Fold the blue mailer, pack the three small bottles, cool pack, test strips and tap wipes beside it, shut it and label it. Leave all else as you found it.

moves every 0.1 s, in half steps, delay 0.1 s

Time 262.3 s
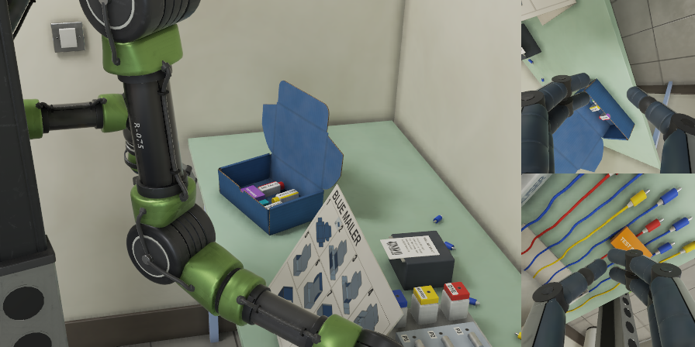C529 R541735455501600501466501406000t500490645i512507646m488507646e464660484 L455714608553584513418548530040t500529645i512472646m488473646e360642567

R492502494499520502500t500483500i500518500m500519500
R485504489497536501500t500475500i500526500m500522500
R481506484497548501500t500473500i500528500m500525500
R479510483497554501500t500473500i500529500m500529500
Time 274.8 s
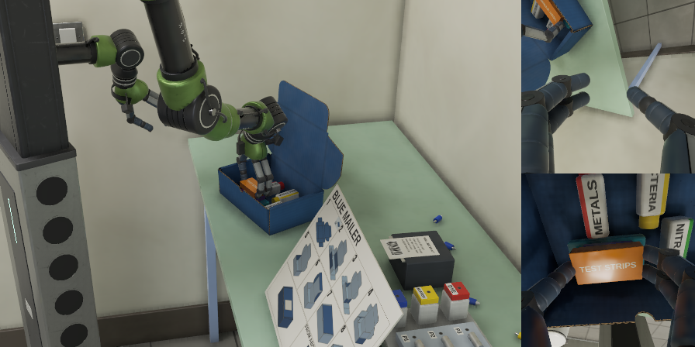C529 R495750681500600500552500415070t500456645i512543647m488543646e463658600 L433714701552584518415548522040t500529645i512472646m488473646e343642649

R499490497t500498500i500503500m500503500
R499472497t500496500i500504500m500504500
R500454500501498503500t500495500i500505500m500505500
R500442500t500496500i500503500m500503500
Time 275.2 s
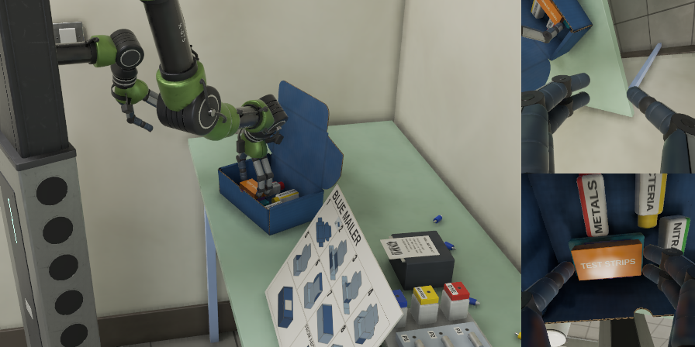C529 R495747681500600499553500415079t500451645i512547647m488548646e462658599 L433714701552584518415548522040t500529645i512472646m488473646e343642649

R498438499t500499500m500501500
R499434497502500501500
R499434497502500501500
R500450500
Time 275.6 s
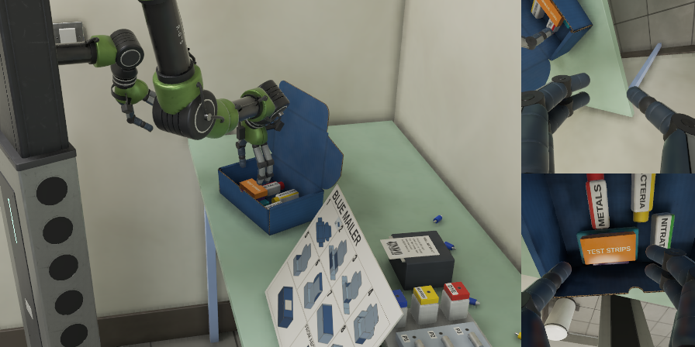C529 R495736681499600500553501415081t500450645i512548647m488549646e461659595 L433714700552584518415548522040t500529645i512472646m488473646e343642649

R498472499
hold
hold
hold
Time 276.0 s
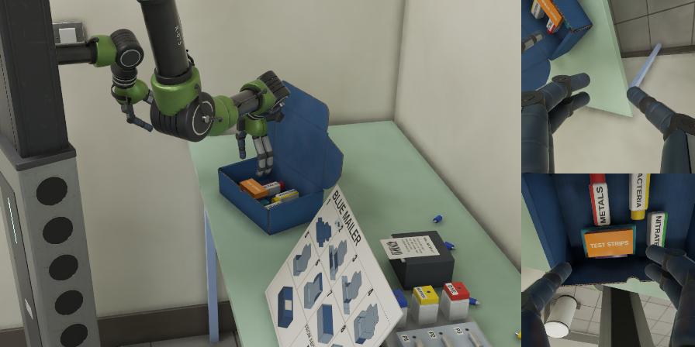C529 R495733681499600501553501415081t500450645i512548647m488549646e460659595 L433714700552584518415548522040t500529645i512472646m488473646e343642649

hold
hold
R499498497
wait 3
R499498497
Re499508497 L499506497e500506500
Re497518496 L499516497e500516500
Re498530495 L499528497e500528500
Re496538494 L498534499e500536500
